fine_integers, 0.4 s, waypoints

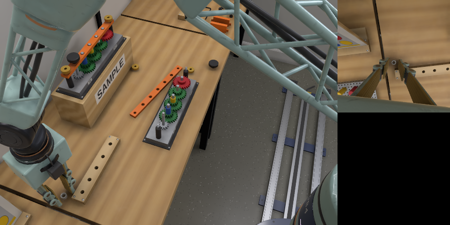R 799 193 30, 0 0 -100, -26 -97 0, 36. Camera 379 448 878, 22 -58 -78, -94 -35 0
79909,19256,3001,31131,-4070,13,3615

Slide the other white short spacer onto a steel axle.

79889,19248,2628,31139,-4072,50,3616
